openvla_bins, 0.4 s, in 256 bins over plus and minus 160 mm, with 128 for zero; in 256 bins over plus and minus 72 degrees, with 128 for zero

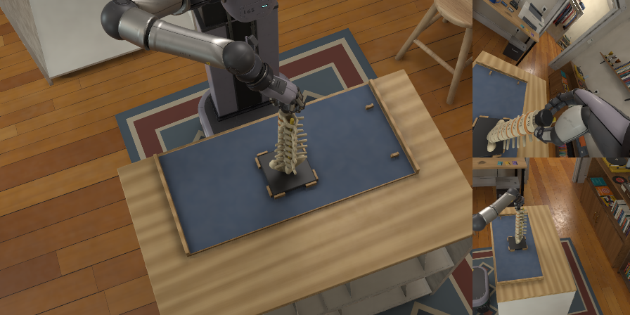R 114 -123 1499, 8 43 90, 95 23 -19, 33, tips 12 16 105, 20 62 105, 6 62 106, -9 34 55. Base. Camera 2475, -7 -43 -90

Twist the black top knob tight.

130 127 128 128 129 132 72 129 134 128 128 127 128 128 125 128 128 128 128 128 128 128
